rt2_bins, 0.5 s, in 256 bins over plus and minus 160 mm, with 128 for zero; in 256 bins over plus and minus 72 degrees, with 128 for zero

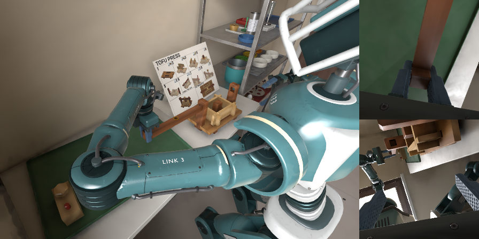R 306 -287 960, 15 94 -32, -2 -32 -95, 110. L 397 314 953, 0 0 -100, -100 -7 0, 24. Base. Camera -54 525 1448, 59 -48 -64, -61 -79 3

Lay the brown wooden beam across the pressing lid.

0 128 128 128 128 128 128 0 126 116 131 129 129 129 254 128 128 128
